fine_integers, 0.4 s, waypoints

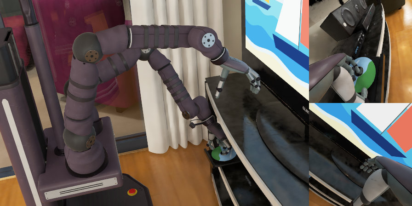R 628 -253 861, 0 0 -100, 100 0 0, 114, tips 15 -24 137, 21 109 141, 4 109 141, -13 110 136, -28 111 118. L 659 74 371, -1 -1 -100, -64 76 0, 29, tips 15 -10 124, 15 -71 123, 7 -36 71, -9 -34 63, -23 -33 56. Camera 179 -1461 1534, 12 87 -47, 97 -19 -12
62814,-25256,86090,-22208,-22205,21,11420,1498,-2435,13742,2106,10921,14064,394,10946,14055,-1255,10998,13595,-2808,11107,11815,65872,7383,37122,10731,-29409,23,2859,1491,-1020,12355,1538,-7127,12286,664,-3630,7092,-860,-3444,6263,-2291,-3345,5583

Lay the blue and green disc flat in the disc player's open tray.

62828,-25229,86091,-22211,-22213,7,11420,1497,-2434,13742,2106,10920,14064,394,10946,14055,-1255,10998,13595,-2808,11107,11815,65912,7455,35656,10740,-29426,33,1359,1507,-1292,12333,1576,-6840,12194,665,-3632,7083,-855,-3368,6317,-2293,-3347,5577
